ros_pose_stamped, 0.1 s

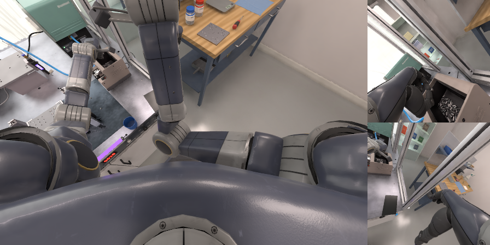R 425 54 402, 0 0 -100, 100 0 0, 96, tips 15 -12 123, 21 106 124, 4 106 125, -13 107 122, -28 104 102. L 734 472 174, 33 24 -91, -90 -22 -38, 0, tips 17 -38 106, 19 -51 108, 7 -45 66, -10 -42 59, -22 -41 54. Camera 90 2 702, 36 -1 -93, -2 -100 0
right_pose: {position: {x: 0.4250, y: 0.0541, z: 0.4025}, orientation: {x: 0.707, y: 0.707, z: -0.002, w: 0.001}}
right_gripper: {position: 0.0960}
right_thumb: {thumb_x: 0.0149, thumb_y: -0.0120, thumb_z: 0.1231}
right_index: {index_x: 0.0211, index_y: 0.1056, index_z: 0.1242}
right_middle: {middle_x: 0.0039, middle_y: 0.1063, middle_z: 0.1253}
right_ring: {ring_x: -0.0126, ring_y: 0.1067, ring_z: 0.1216}
right_little: {little_x: -0.0282, little_y: 0.1043, little_z: 0.1022}
left_pose: {position: {x: 0.7336, y: 0.4723, z: 0.1736}, orientation: {x: -0.778, y: 0.592, z: -0.060, w: 0.199}}
left_gripper: {position: 0.0000}
left_thumb: {thumb_x: 0.0174, thumb_y: -0.0375, thumb_z: 0.1061}
left_index: {index_x: 0.0192, index_y: -0.0506, index_z: 0.1078}
left_middle: {middle_x: 0.0067, middle_y: -0.0445, middle_z: 0.0663}
left_ring: {ring_x: -0.0101, ring_y: -0.0418, ring_z: 0.0590}
left_little: {little_x: -0.0218, little_y: -0.0408, little_z: 0.0535}

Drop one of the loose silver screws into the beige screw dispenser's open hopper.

right_pose: {position: {x: 0.4247, y: 0.0540, z: 0.4026}, orientation: {x: 0.707, y: 0.707, z: -0.001, w: 0.000}}
left_pose: {position: {x: 0.7453, y: 0.4824, z: 0.1424}, orientation: {x: -0.785, y: 0.578, z: -0.060, w: 0.214}}
left_gripper: {position: 0.0005}
left_thumb: {thumb_x: 0.0179, thumb_y: -0.0420, thumb_z: 0.1045}
left_index: {index_x: 0.0198, index_y: -0.0466, index_z: 0.1055}
left_middle: {middle_x: 0.0067, middle_y: -0.0444, middle_z: 0.0655}
left_ring: {ring_x: -0.0102, ring_y: -0.0421, ring_z: 0.0583}
left_little: {little_x: -0.0214, little_y: -0.0412, little_z: 0.0529}
